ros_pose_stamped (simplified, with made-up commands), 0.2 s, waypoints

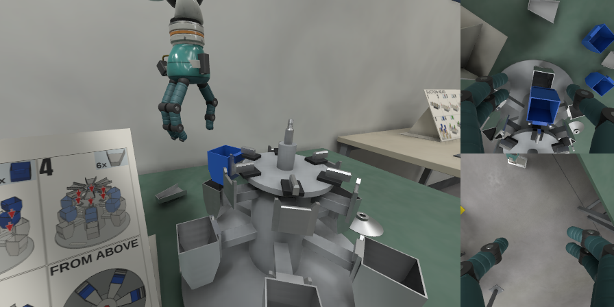R 298 -409 388, -1 0 -100, 97 26 -1, 76, tips 0 -47 145, 12 46 147, -12 46 146. L 450 284 247, 1 0 -100, 100 -5 1, 76, tips 0 47 145, 12 -46 147, -12 -46 146. Base. Head 30 21. Camera 188 47 321, 81 47 -36, 50 -87 0
right_pose: {position: {x: 0.2983, y: -0.4090, z: 0.3883}, orientation: {x: -0.610, y: -0.792, z: 0.003, w: 0.003}}
right_gripper: {position: 0.0759}
right_thumb: {thumb_x: 0.0000, thumb_y: -0.0471, thumb_z: 0.1452}
right_index: {index_x: 0.0115, index_y: 0.0459, index_z: 0.1466}
right_middle: {middle_x: -0.0115, middle_y: 0.0459, middle_z: 0.1464}
left_pose: {position: {x: 0.4504, y: 0.2845, z: 0.2473}, orientation: {x: 0.723, y: 0.691, z: 0.005, w: 0.005}}
left_gripper: {position: 0.0759}
left_thumb: {thumb_x: 0.0000, thumb_y: 0.0474, thumb_z: 0.1454}
left_index: {index_x: 0.0115, index_y: -0.0456, index_z: 0.1468}
left_middle: {middle_x: -0.0115, middle_y: -0.0456, middle_z: 0.1465}
base: {forward: 0.0000, left: 0.0000, turn_left: 0.000}
head: {pan: 0.525, tilt: 0.367}

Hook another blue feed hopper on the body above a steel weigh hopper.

right_pose: {position: {x: 0.2982, y: -0.4090, z: 0.3884}, orientation: {x: -0.610, y: -0.792, z: 0.003, w: 0.003}}
right_gripper: {position: 0.0762}
right_thumb: {thumb_x: 0.0000, thumb_y: -0.0474, thumb_z: 0.1452}
right_index: {index_x: 0.0115, index_y: 0.0455, index_z: 0.1465}
right_middle: {middle_x: -0.0115, middle_y: 0.0462, middle_z: 0.1464}
left_pose: {position: {x: 0.4351, y: 0.3445, z: 0.2334}, orientation: {x: 0.673, y: 0.739, z: 0.006, w: 0.001}}
left_thumb: {thumb_x: 0.0000, thumb_y: 0.0476, thumb_z: 0.1454}
left_index: {index_x: 0.0115, index_y: -0.0460, index_z: 0.1468}
left_middle: {middle_x: -0.0115, middle_y: -0.0460, middle_z: 0.1464}
base: {forward: 0.0001, left: -0.0001, turn_left: 0.000}
